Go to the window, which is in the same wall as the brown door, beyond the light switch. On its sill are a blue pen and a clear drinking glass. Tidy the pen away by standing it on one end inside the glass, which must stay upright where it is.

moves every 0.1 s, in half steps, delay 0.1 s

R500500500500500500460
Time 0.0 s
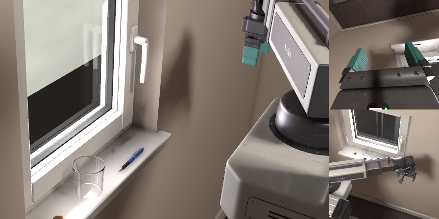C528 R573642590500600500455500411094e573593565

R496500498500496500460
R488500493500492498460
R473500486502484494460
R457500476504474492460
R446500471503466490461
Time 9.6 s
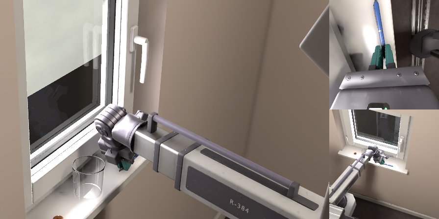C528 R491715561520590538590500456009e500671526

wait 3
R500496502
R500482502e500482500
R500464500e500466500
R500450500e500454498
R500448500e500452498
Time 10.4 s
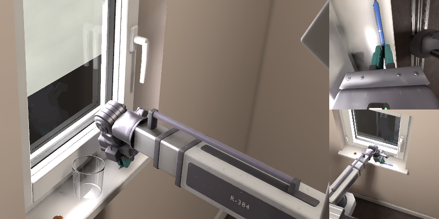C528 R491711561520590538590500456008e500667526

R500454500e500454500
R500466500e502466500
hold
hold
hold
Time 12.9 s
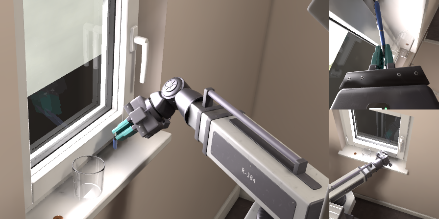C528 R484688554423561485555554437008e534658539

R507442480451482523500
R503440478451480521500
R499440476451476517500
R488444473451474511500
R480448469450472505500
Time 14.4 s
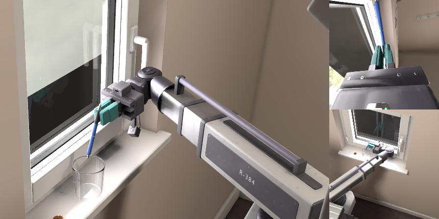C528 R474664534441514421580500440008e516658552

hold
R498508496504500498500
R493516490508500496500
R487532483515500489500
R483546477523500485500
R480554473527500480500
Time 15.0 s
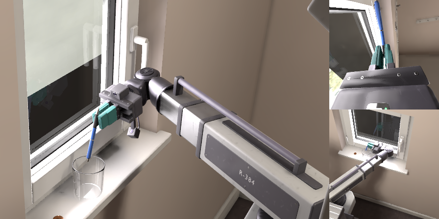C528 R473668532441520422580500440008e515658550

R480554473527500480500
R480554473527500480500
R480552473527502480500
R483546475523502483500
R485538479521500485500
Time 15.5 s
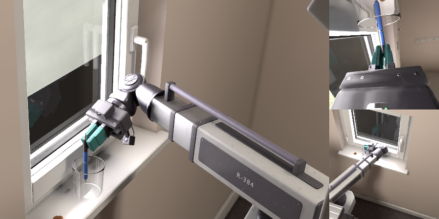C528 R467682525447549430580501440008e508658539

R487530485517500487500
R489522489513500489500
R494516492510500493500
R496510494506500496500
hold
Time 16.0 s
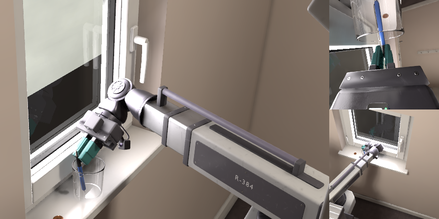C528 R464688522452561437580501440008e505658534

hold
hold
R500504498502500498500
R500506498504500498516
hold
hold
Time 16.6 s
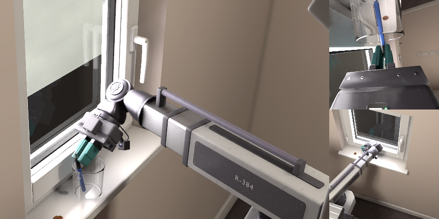C528 R464688521453563438580501440008e504658533

hold
hold
hold
hold
R502496504496500502500
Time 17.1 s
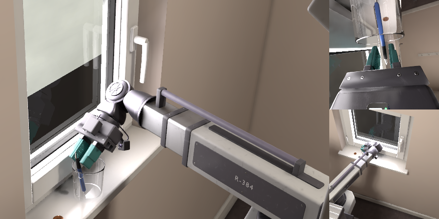C528 R464689521454564439580501440024e504658533

R504490508492500504500
R511480515486500509500
R519468525483500513540
R530458540477500517540
R539452552475500519540
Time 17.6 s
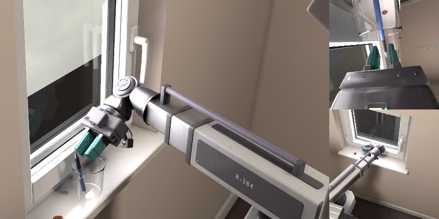C528 R467684525449554433580500440024e507658538

R539460554479500517540
R535468546485500513540
R524480533490500507540
R515488521494500502540
R507494510
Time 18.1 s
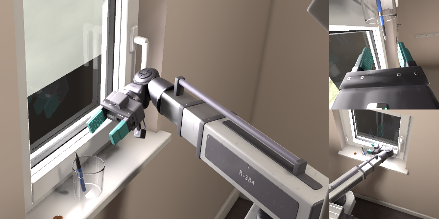C528 R475676536444538426580501440064e516658551

hold
hold
R500500500
hold
hold
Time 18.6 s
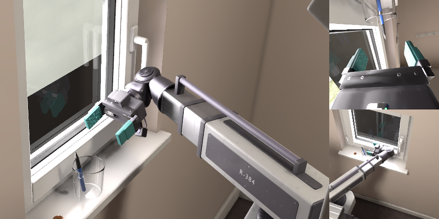C528 R476676537444537426580500440094e517658552

hold
hold
hold
hold
hold
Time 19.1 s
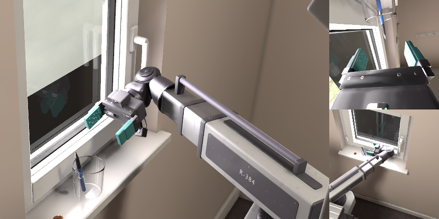C528 R476676537444537426580500440094e517658552

hold
hold
hold
hold
hold
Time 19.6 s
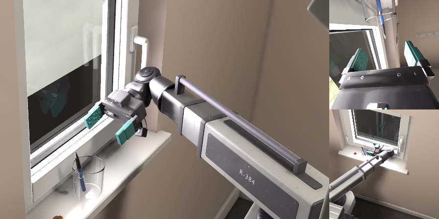C528 R476676537444537426580500440094e517658552

done
